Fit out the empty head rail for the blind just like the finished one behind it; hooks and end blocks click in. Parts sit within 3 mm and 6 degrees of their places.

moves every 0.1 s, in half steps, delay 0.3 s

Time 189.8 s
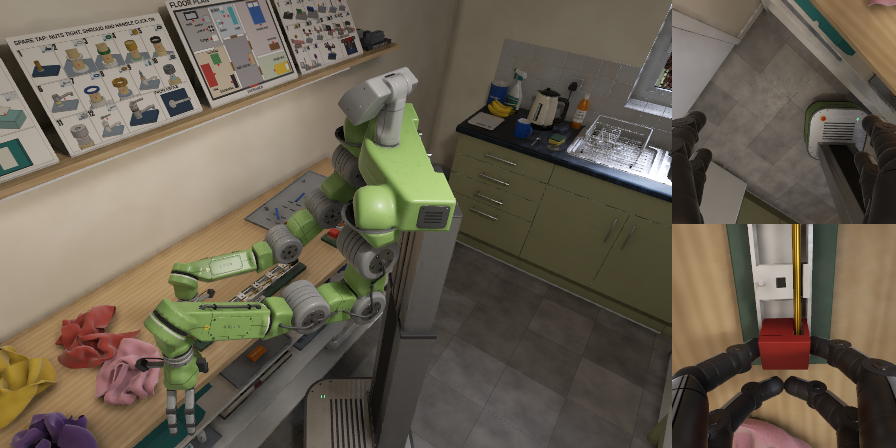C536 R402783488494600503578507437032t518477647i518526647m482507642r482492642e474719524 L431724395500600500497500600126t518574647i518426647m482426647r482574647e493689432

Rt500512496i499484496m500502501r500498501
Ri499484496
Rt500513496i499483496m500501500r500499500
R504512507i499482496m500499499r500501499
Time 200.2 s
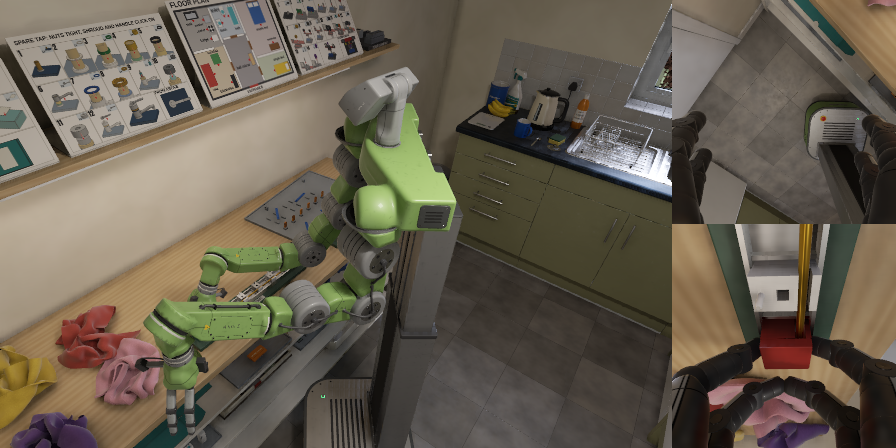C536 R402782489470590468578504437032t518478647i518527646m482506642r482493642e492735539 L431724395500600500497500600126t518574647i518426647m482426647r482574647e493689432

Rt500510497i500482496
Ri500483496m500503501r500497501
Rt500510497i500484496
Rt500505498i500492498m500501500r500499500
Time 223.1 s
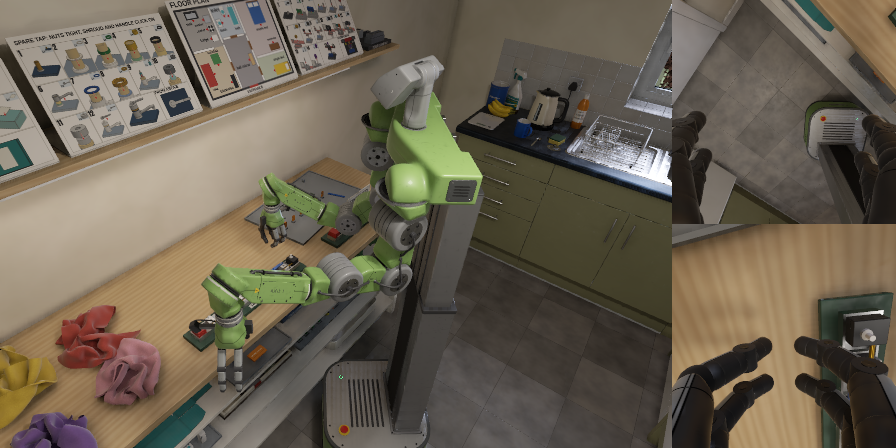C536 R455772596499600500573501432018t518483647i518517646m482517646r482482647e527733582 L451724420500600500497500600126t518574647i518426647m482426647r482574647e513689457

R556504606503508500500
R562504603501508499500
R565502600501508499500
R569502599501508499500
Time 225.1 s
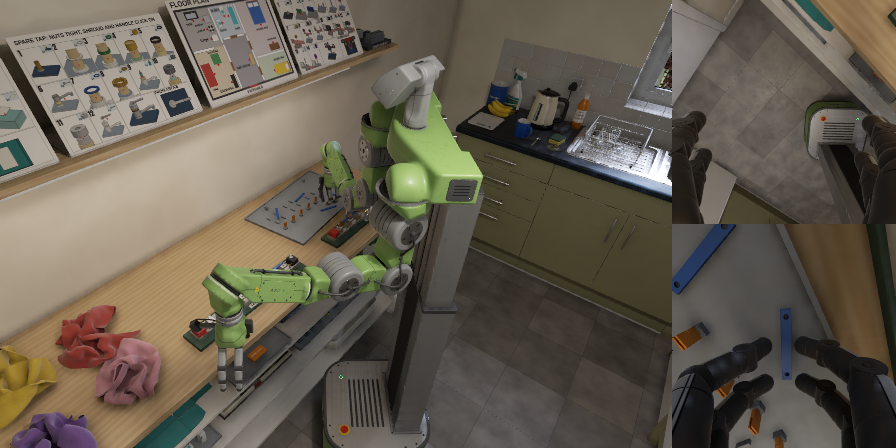C536 R510782682500600501553500415018t518483647i518517646m482517646r482482647e535730610 L452724420500600500497500600126t518574647i518426647m482426647r482574647e513689457

hold
hold
R503498497
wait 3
R501506499
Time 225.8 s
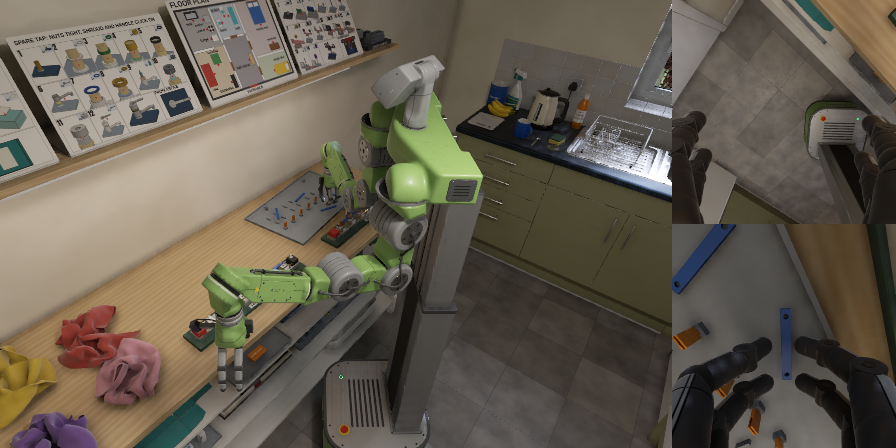C536 R510782682500600501553501415018t518483647i518517646m482517646r482482647e535731610 L452724420500600500497500600126t518574647i518426647m482426647r482574647e513689457

R503514497
R503522497
R503528497
R502528496
R502522496
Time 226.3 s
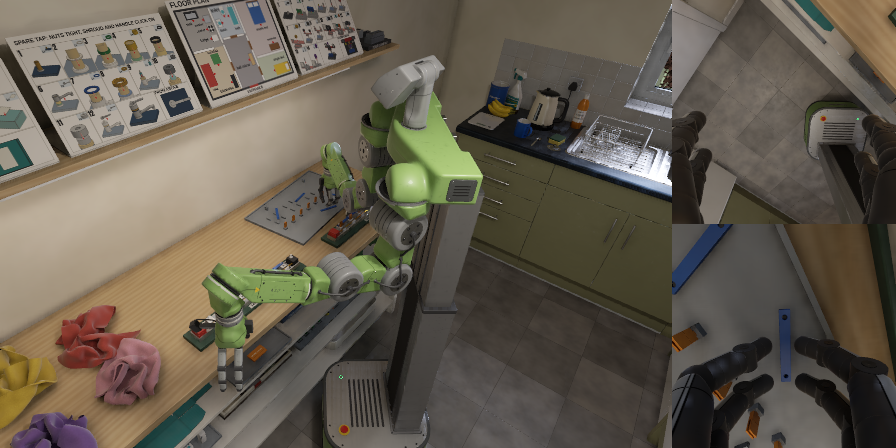C536 R510783682500600501553501415018t518483647i518517646m482517646r482482647e535731609 L452724420500600500497500600126t518574647i518426647m482426647r482574647e513689457

R501512499
R503506500
hold
Rt500499500
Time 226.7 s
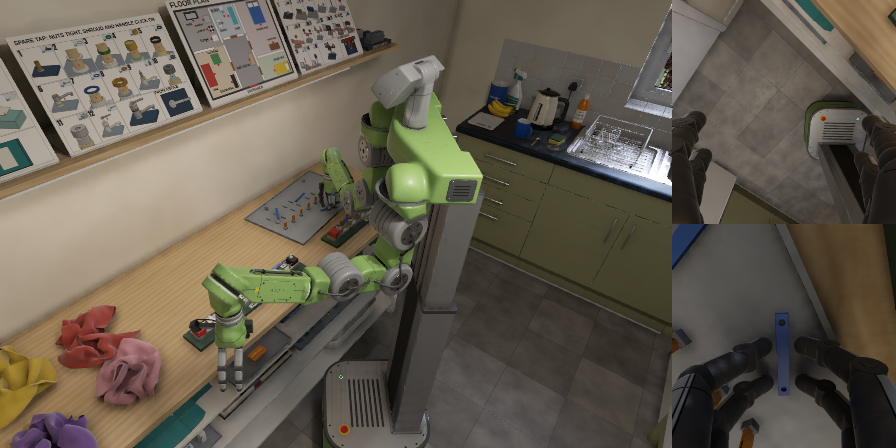C536 R510789681500600501553500415018t518483647i518517646m482517646r482482647e536733609 L452724420500600500497500600126t518574647i518426647m482426647r482574647e513689457

Ri500501500
hold
Rt500502500i500498500m500498500r500503500
Rt500505500i500496500m500496500r500505500
hold
Rt500505500i500496500m500495500r500505500
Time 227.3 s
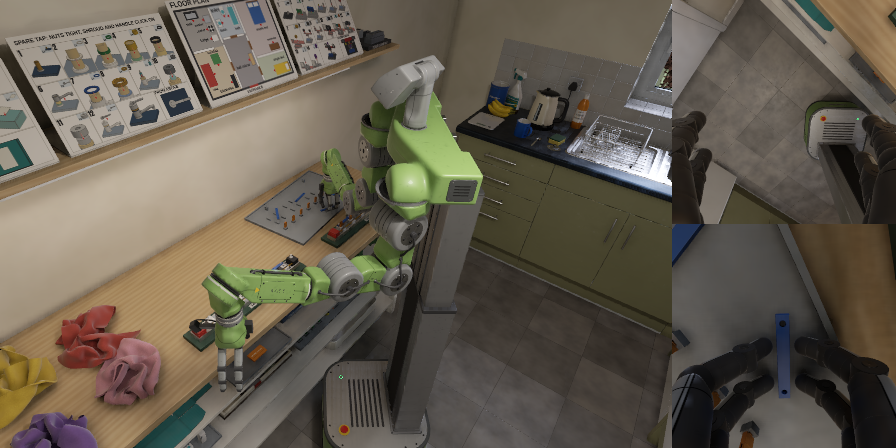C536 R510790681500600501553501415018t518483646i518517646m482517646r482483646e536733608 L452724420500600500497500600126t518574647i518426647m482426647r482574647e513689457

Rt500505500i500496500m500495500r500505500
Rt500505500i500496500r500505500
Rt500505500i500496500m500495500r500505500
Rt500501500i500499500m500499500r500501500
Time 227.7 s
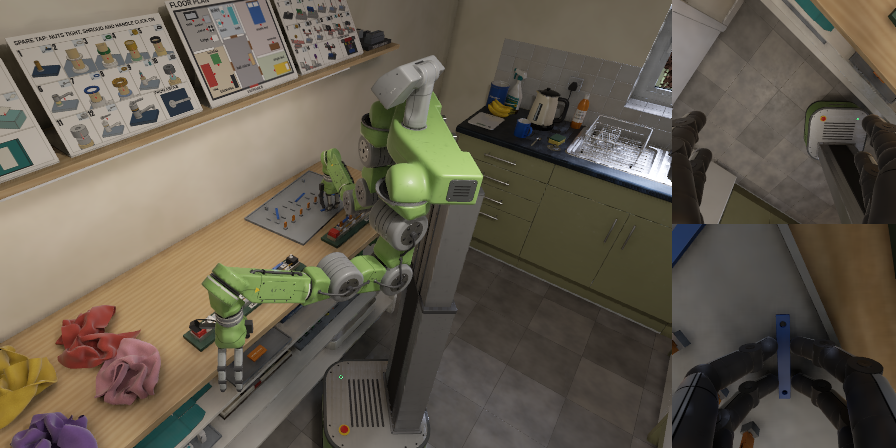C536 R510790681500600501553501415008t518488647i518513646m482513646r482488646e536733609 L452724420500600500497500600126t518574647i518426647m482426647r482574647e513689457

Rt500505498i500492497m500492497r500507497
Rt500505497i500491496m500491496r500508496
Rt500507497i500490496m500491496r500509496
Rm500492497r500508497
Rt500505498i500492496m500491496r500509496
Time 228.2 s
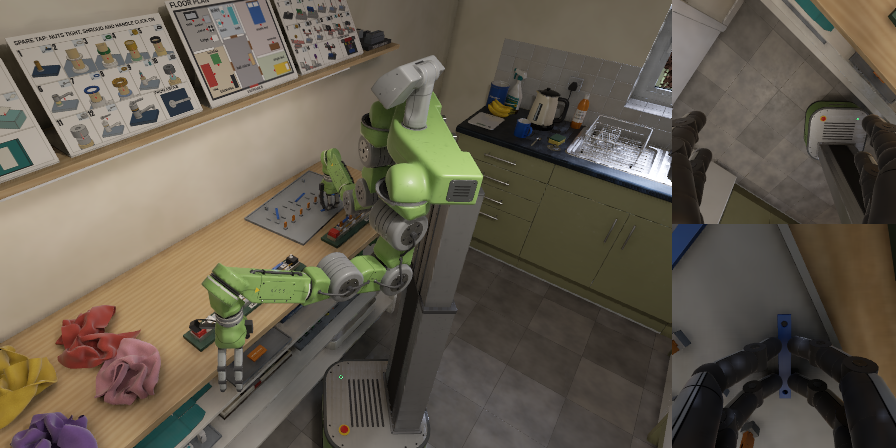C536 R510790681500600501553501415002t518492647i518510646m482509646r482491646e536733609 L452724420500600500497500600126t518574647i518426647m482426647r482574647e513689457

Rt500505498i500490496m500490496r500511496
Rt500506497i500489495m500489495r500512495
R503498497t500507497i500488495m500487494r500513494
R503490497i500486494m500486494r500515494
R500474497t500509496i500485493m500485493r500516492
R497460494t500510495i500484492m500484492r500517491
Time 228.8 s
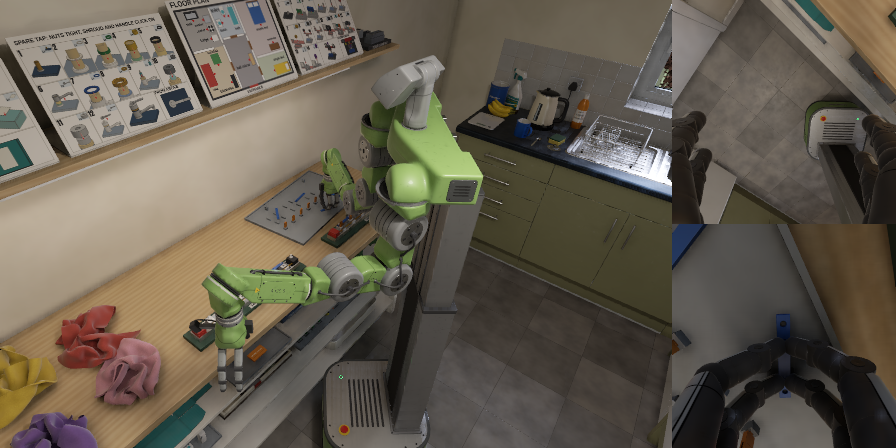C536 R510790681500600501553501415000t518495645i518508645m482508646r482493646e536733609 L452724420500600500497500600126t518574647i518426647m482426647r482574647e513689457

R488458481t500511494i500483491m500483491r500519490
R475462464500498500500
R457470439500494500500
R444480418499492499500
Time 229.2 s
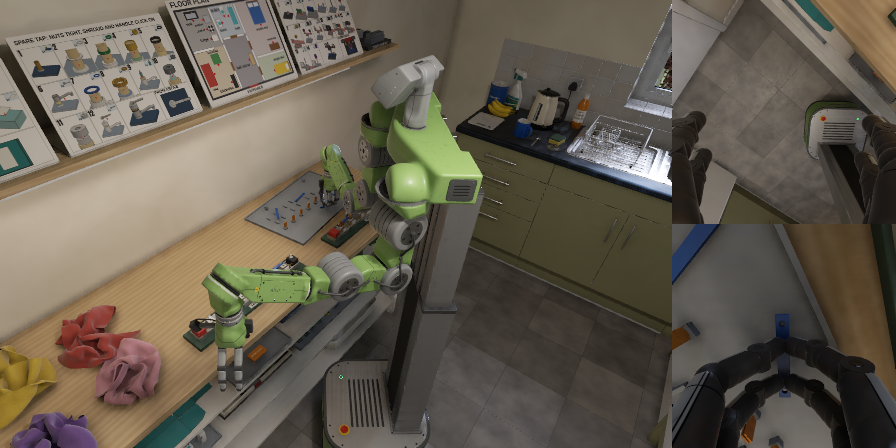C536 R510785681500600501553501415000t518495646i518507645m482507646r482492646e536732608 L452724421500600500497500600126t518574647i518426647m482426647r482574647e513689457

R434488408497492500500
R430492404499492501500
R429496402499492501500
R426496402499492501500
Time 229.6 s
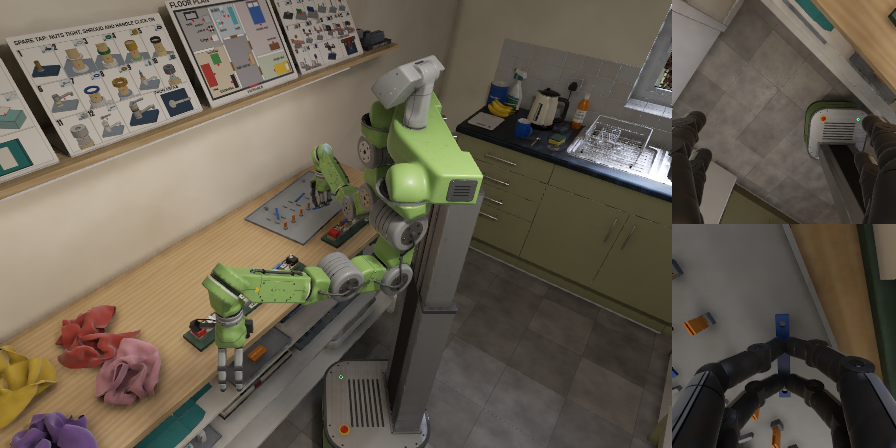C536 R501779669500600502556501417000t518495645i518507645m482507646r482492646e535732601 L452724420500600500497500600126t518574647i518426647m482426647r482574647e513689457

R423496402497494500500
R424494399497494500500
R426494399499492501500
R432494397499492501500
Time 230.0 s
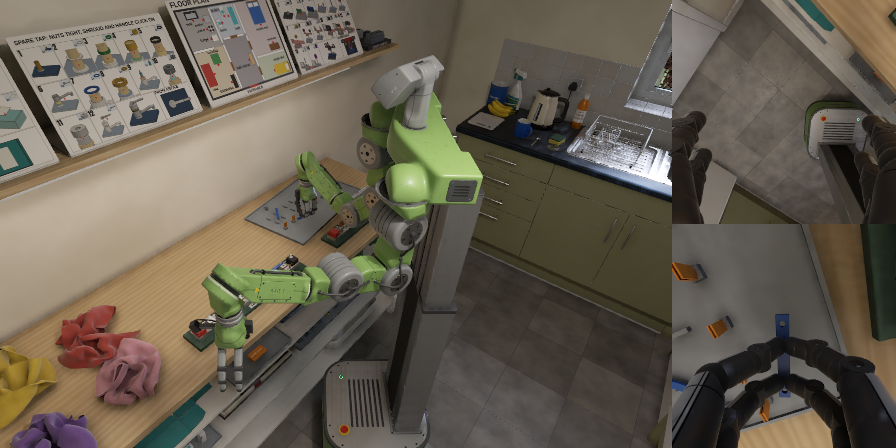C536 R485777648500600502561502421000t518495645i518507645m482507646r482492646e535734592 L452724420500600500497500600126t518574647i518426647m482426647r482574647e513689457

R439496393499494501500
R446496392497494503500
R452496389497494503500
R459494388499494501500
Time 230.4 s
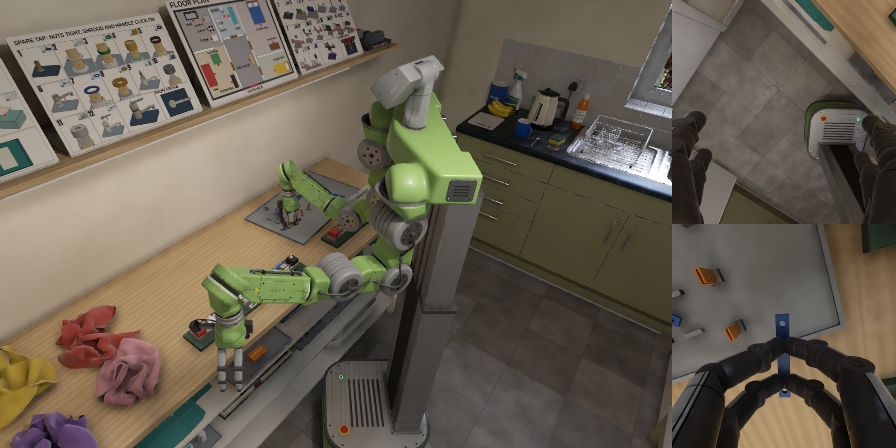C536 R467776623501600502565501424000t518495645i518507645m482507646r482492646e532734587 L452724420500600500497500600126t518574647i518426647m482426647r482574647e513689457

R464494387497492500500
R464494387497492500500
R467494384499494501500
R470494381499492501500
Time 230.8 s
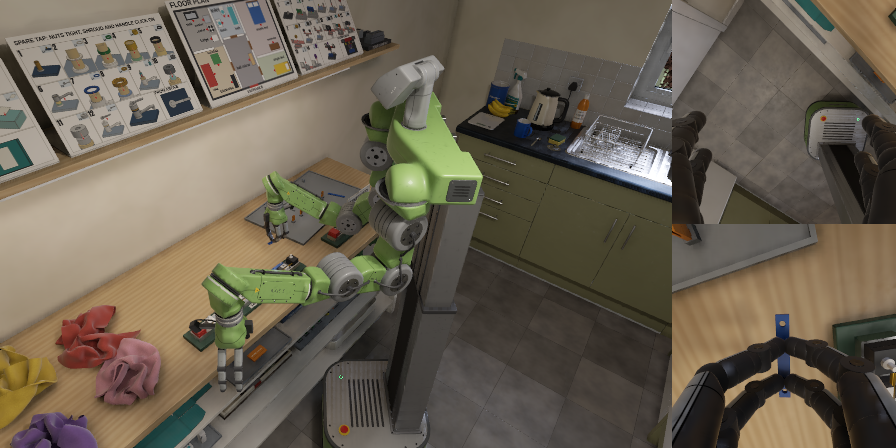C536 R458775603500600502568502427000t518495645i518507645m482507646r482492646e529734583 L452724420500600500497500600126t518574647i518426647m482426647r482574647e513689457

R467492381497492500500
R464490381496492501500
R464492381497492503500
R468494383499492501500
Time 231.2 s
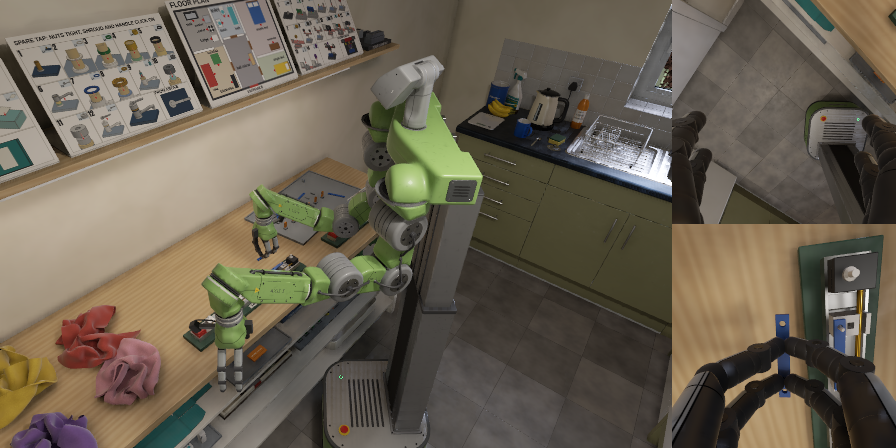C536 R449774574500600502573501432000t518495645i518507645m482507646r482492646e523734578 L452724420500600500497500600126t518574647i518426647m482426647r482574647e513689457

R469498395499492501500
R472502414497494500500
R481508441
R492514464499498501500
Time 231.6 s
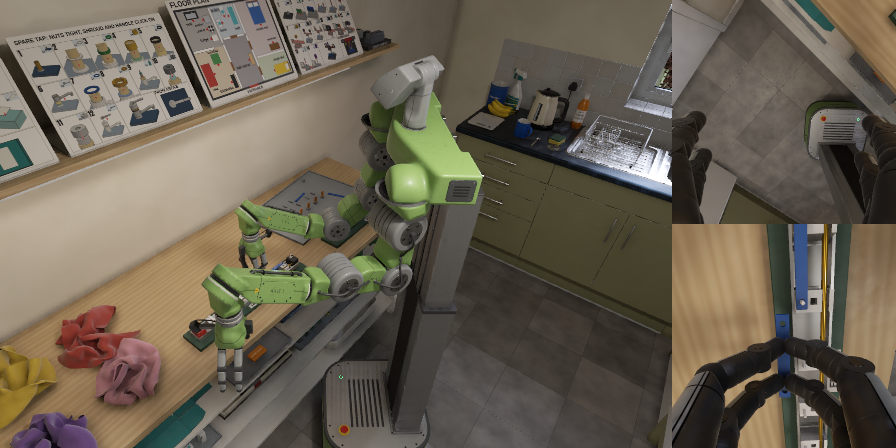C536 R441773549500600502577501436000t518495645i518507645m482507646r482492646e514731570 L452724420500600500497500600126t518574647i518426647m482426647r482574647e514689457

R498514483
R500510497
R501504501
R503500503499500501500
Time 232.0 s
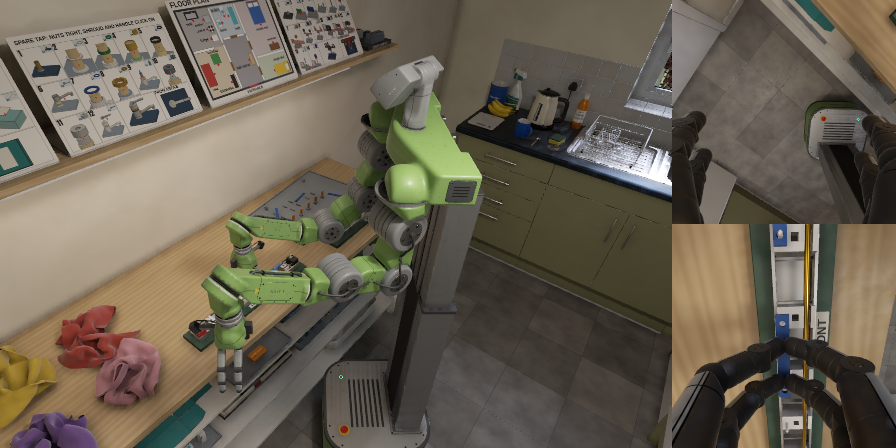C536 R437775537500600502579501438000t518495645i518507645m482507646r482492646e507729563 L451724420500600500497500600126t518574647i518426647m482426647r482574647e514689458

R501498501
hold
hold
hold
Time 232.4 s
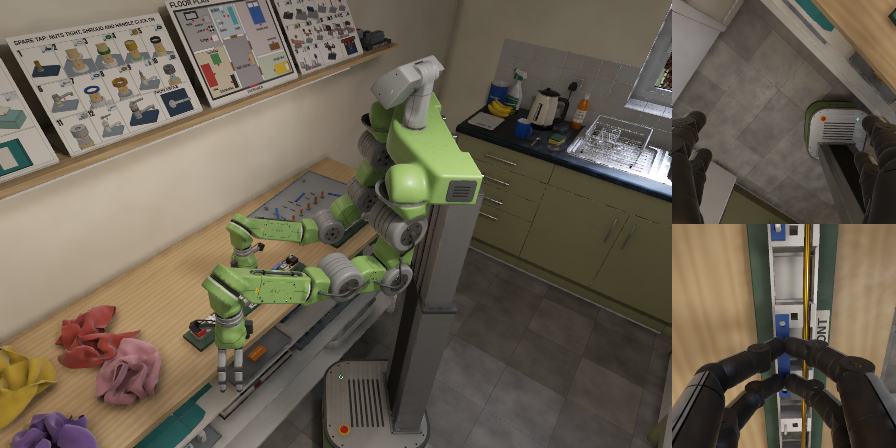C536 R437776537500600501579501438000t518495645i518507645m482507646r482492646e508730563 L452724420500600500497500600126t518574647i518426647m482426647r482574647e514689458

R501500504
R503498506
hold
R503498503
hold
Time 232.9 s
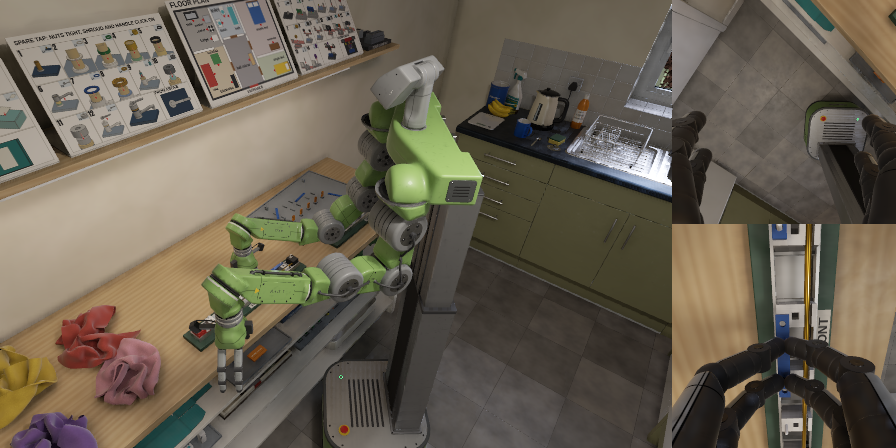C536 R437777537500600501579501438000t518495645i518507645m482507646r482492646e508730563 L452724420500600500497500600126t518574647i518426647m482426647r482574647e514688457

hold
R503500503
R506500503500500503500
R506502503
R504502502
R503504503
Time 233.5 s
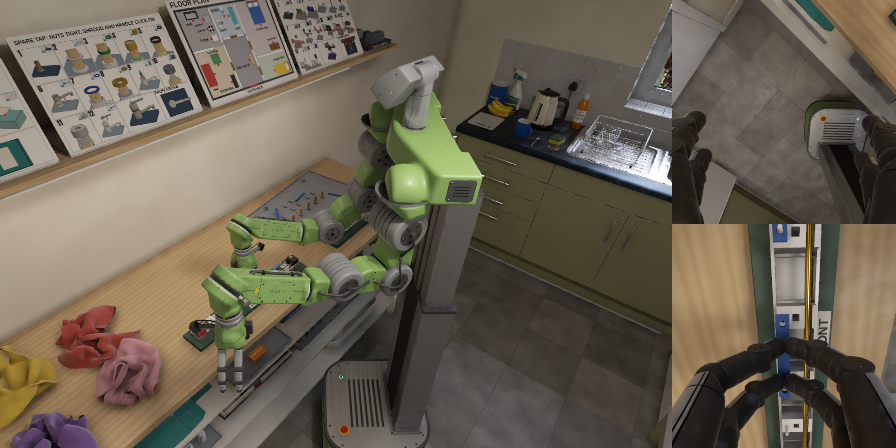C536 R437776537500600501579501438000t518495645i518507645m482507646r482492646e508730564 L452724420500600500497500600126t518574647i518426647m482426647r482574647e514689457

R503506503
R503508503
R501508501
R501508501
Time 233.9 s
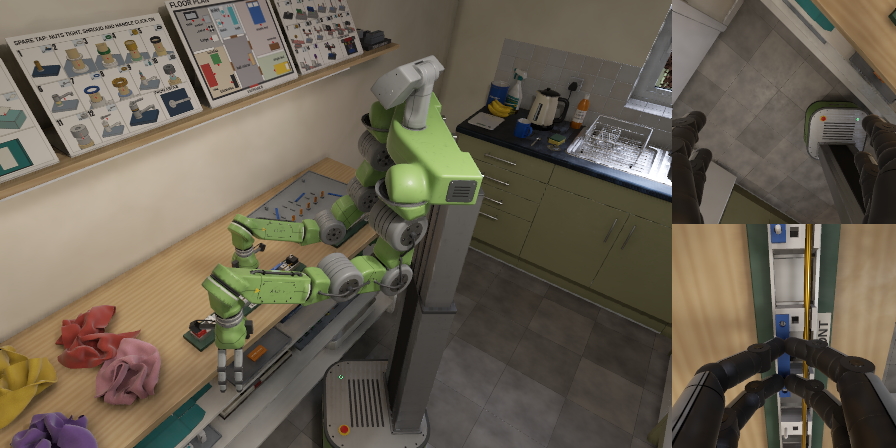C536 R438777538499600501579502438000t518495645i518507645m482507646r482492646e509731564 L452724420500600500497500600126t518574647i518426647m482426647r482574647e514688457

R503508503
R503506503
hold
hold
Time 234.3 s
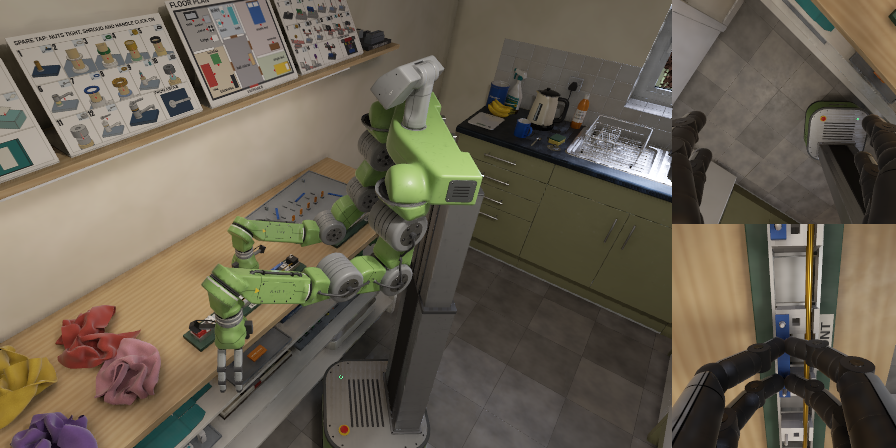C536 R438780538499600501579502438000t518495645i518507645m482507646r482492646e509731564 L452724420500600500497500600126t518574647i518426647m482426647r482574647e514689457

Rt500509495i500485492m500484492r500517491
Rt500502498i500494496m500493496r500508495
Rt500492500i500505500m500505499r500496499
Rt500488501i500510501m500510501r500490500
Rt500489502m500511502r500489501e503490500
Rm500508502r500492502
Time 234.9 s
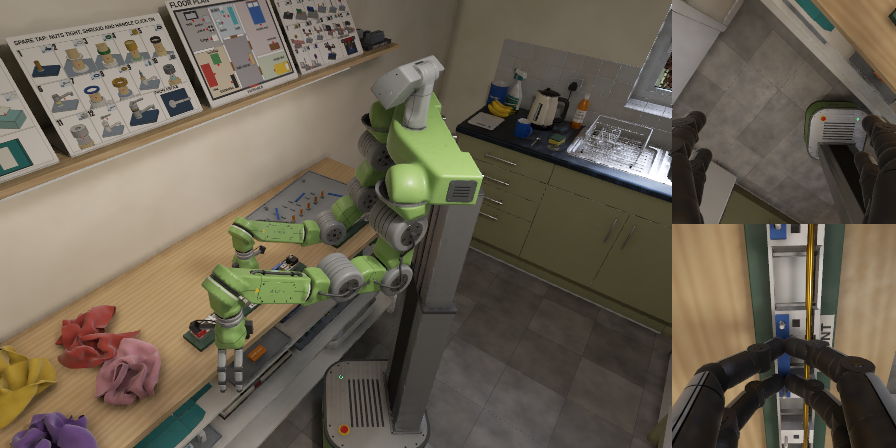C536 R438780538498600501579502438000t518495645i518507645m482507646r482492646e509731564 L452724420500600500497500600126t518574647i518426647m482426647r482574647e514689457

Rm500503501r500497501
hold
R503494500
R503488500
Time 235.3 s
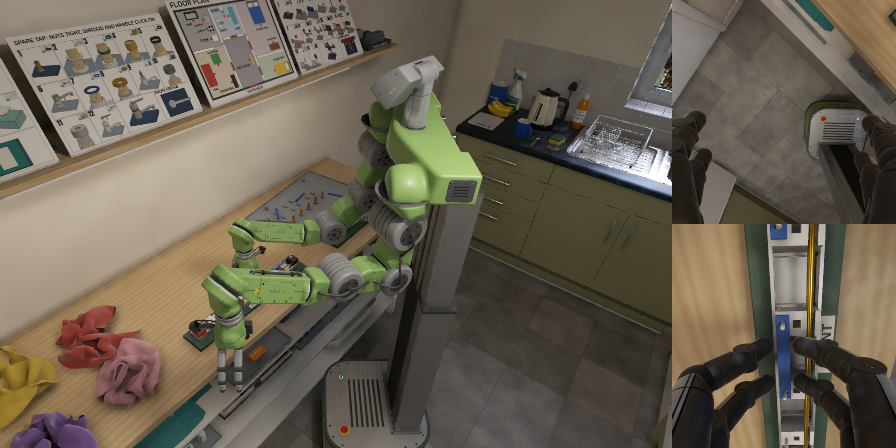C536 R438780538499600501579502438016t518484646i518515646m482516647r482484646e510731564 L451724420500600500497500600126t518574647i518426647m482426647r482574647e514688457

R503480503
R503470506500502500500
R506466519500504500500
R514466539500508500500
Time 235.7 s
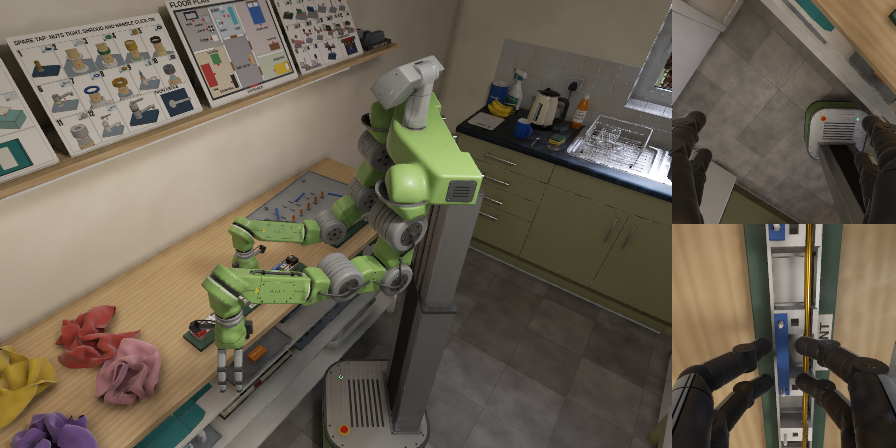C536 R438779537499600501579502438018t518483647i518517646m482518647r482482647e509731564 L452724420500600500497500600126t518574647i518426647m482426647r482574647e514689457

R521474562500512500500
R529486588500518500500
R532498606500522500500
R533504616500522497500
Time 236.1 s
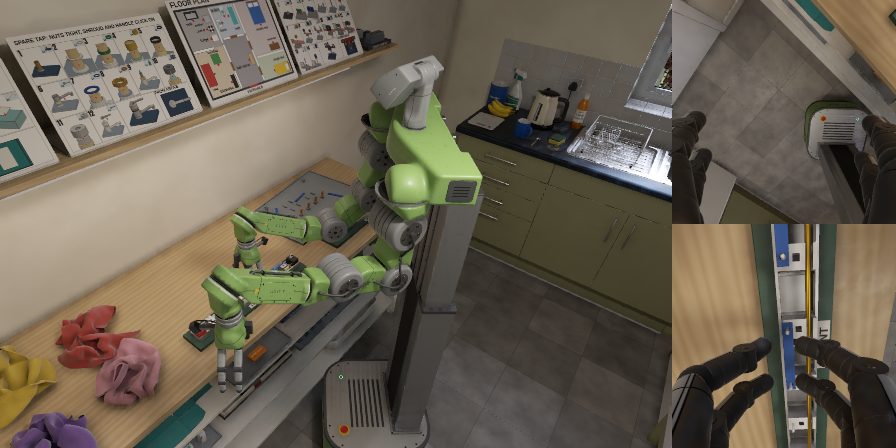C536 R440772543498600501576502435018t518483647i518517646m482518647r482482647e511730566 L452724420500600500497500600126t518574647i518426647m482426647r482574647e514688457

R533504619500522497500
R529504620501522499500
R528506619501522499500e527498529 Le497502500
R529510620501522499500
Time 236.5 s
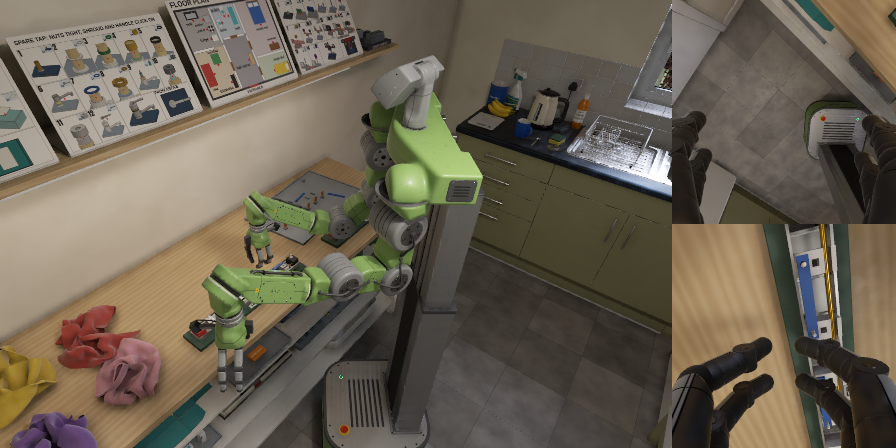C536 R446771565498600500565501424018t518483647i518517646m482518647r482482647e519732574 L452724420500600500497500600126t518574647i518426647m482426647r482574647e514688457

R533510622501522499500
R536508622501520499500
R537504620503518500500
R542504619503520500500
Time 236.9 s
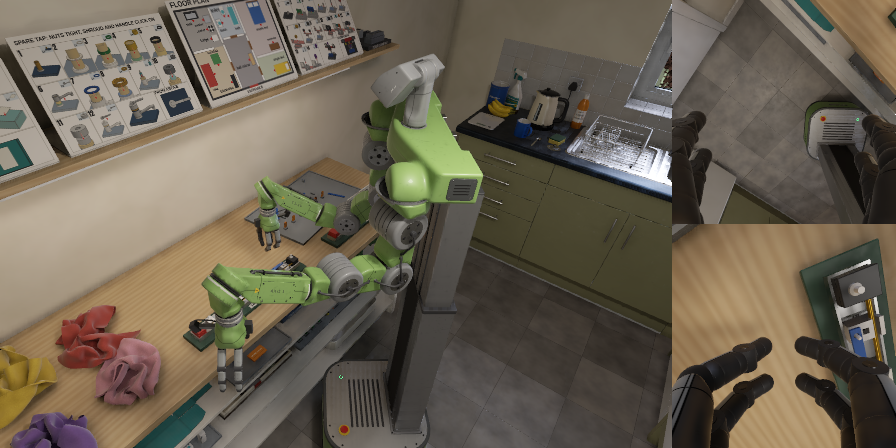C536 R453773591499600500551501414018t518483647i518517646m482518647r482482647e526733580 L452724420500600500497500600126t518574647i518426647m482426647r482574647e513689457

R547504617501520499500
R553502611501518499500
R561502607501518499500
R565506603501520499500
